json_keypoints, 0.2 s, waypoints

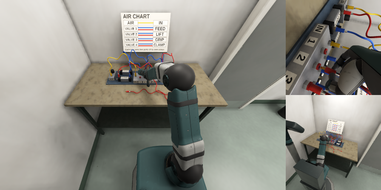R 755 144 943, 73 -40 -56, 48 88 0, 1, tips 18 35 105, 18 58 108, 6 45 62. Base. Head 0 49. Camera 19 173 1473, 66 0 -75, -1 -100 0
{"arm": {"points": [667.1, 191.8, 1009.5, 749.7, 135.0, 942.7, 759.8, 153.7, 942.7], "thumb": [17.5, 35.3, 105.3], "index": [18.3, 57.5, 108.2], "middle": [6.4, 45.4, 62.3]}, "base": [0.0, 0.0, 0.000], "head": [-0.007, 0.849]}

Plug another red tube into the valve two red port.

{"arm": {"points": [666.0, 192.6, 1001.4, 749.1, 136.7, 934.5, 758.6, 154.3, 934.6], "thumb": [19.1, 44.8, 100.4], "index": [20.3, 47.3, 102.0], "middle": [6.4, 45.4, 62.4]}, "base": [-0.1, 0.0, 0.000], "head": [-0.008, 0.849]}
